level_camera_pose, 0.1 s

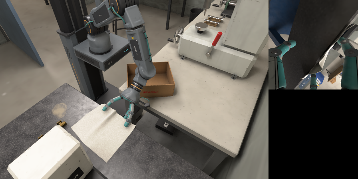R -93 692 465, -52 57 -64, -36 -82 -44, 131, tips 0 -62 147, 68 41 146, -68 40 146. Camera 771, -2 73 68, 100 3 0
R477673366448557436464418456131t500500500i500500500m500500500

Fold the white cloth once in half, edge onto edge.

R477673366448557436464418456128t500502500i500499500m501498501
